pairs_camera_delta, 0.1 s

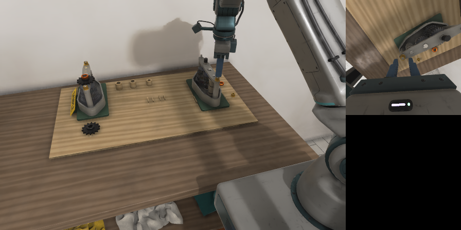R 161 -157 878, 1 76 65, 16 -64 75, 28. Base. Camera 613, -1 -77 -64

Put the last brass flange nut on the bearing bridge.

position x=+19 y=-10 z=+12 rotation rx=+0.0 ry=-0.4 rz=-0.3 | base forward=+0 left=+0 turn_left=+0.0
